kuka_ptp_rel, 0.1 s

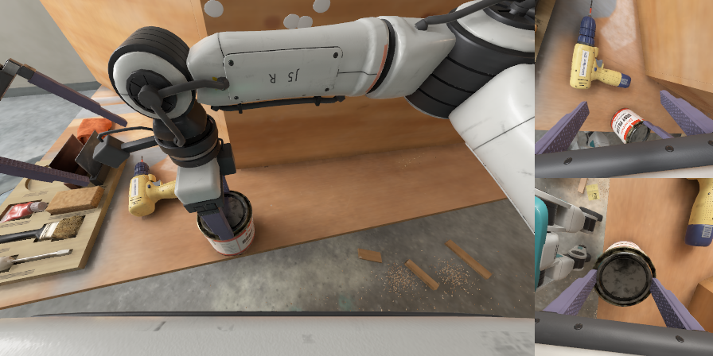R joints 103 -4 -88 96 -78 91 -2, 323 88 1036, 1 -3 -100, 98 21 0, 96. L joints 80 90 -57 113 118 -82 73, 402 325 1128, 28 -48 -83, 63 -56 54, 128. Torso joints 401. Base. Head 0 51. Camera 146 0 1364, 62 0 -78, 0 -100 0

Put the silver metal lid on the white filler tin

R: PTP_REL {A1 -0.30, A2 0.01, A3 -0.33, A4 0.11, A5 -0.31, A6 -0.29, A7 0.04}
R: GRIP(85.8)
L: PTP_REL {A1 -0.01, A2 -0.09, A3 -0.01, A4 -0.08, A5 -0.04, A6 -0.02, A7 0.01}
